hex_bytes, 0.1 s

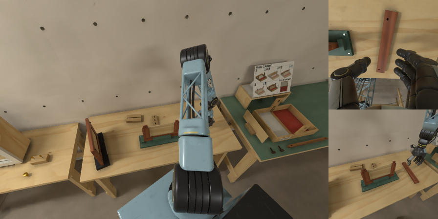R 318 1029 773, -1 100 0, 98 1 18, 67, tips 0 -47 176, 30 44 178, 0 44 178, -30 44 178. Camera 1178, 0 74 67, 100 0 0

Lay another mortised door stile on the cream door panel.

7FA8298D77F580984F8E5800800800800800800800800800800800800
